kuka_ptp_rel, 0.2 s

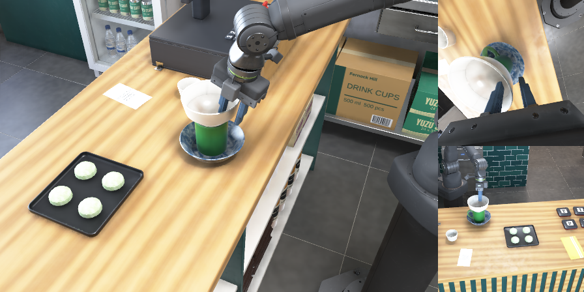R joints 19 21 89 -9 60 -50, 511 -201 140, 13 -19 -97, -56 80 -23, 34. Camera 791 494 729, -25 -69 -67, -94 35 -1

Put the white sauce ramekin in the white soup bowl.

PTP_REL {A1 -0.12, A2 -0.05, A3 -0.06, A4 -0.02, A5 0.13, A6 0.11}
